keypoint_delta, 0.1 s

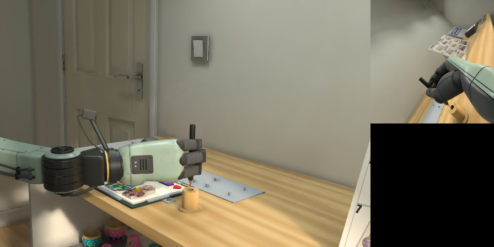R 16 199 831, 55 6 83, 83 -11 -55, 5, tips 20 43 148, 26 69 149, 6 67 150, -15 63 145. Camera 1140, 0 18 98, 100 -3 0

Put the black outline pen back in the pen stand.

R500506500505502497496503503t502528489i501482493m501492496r500498499
